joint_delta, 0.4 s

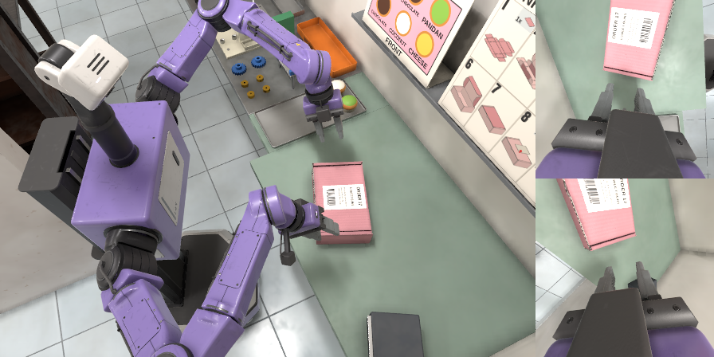R joints 126 53 70 127 -78 -83 12, 501 -145 171, 60 7 -80, 80 -3 60, 40. L joints 129 43 63 101 -42 -79 -20, 542 136 177, 24 -24 -94, -97 2 -25, 40. Torso joints 680. Base. Camera 424 -507 1018, -6 52 -85, 100 -2 -8

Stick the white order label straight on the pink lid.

R498520523314749432280500 L558585473538432470479500 B500500500
